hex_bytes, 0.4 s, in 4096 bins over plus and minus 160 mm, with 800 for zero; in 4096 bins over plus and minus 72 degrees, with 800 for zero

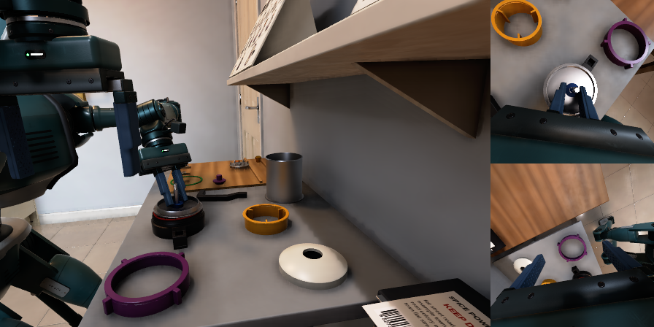R -182 67 286, 0 100 0, -100 0 5, 110. L -161 221 579, 32 85 -41, -77 -2 -64, 23. Base. Camera 286, -1 25 97, 100 4 0

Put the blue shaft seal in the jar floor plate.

8008008008008008000008037F780C800800800A71800800800
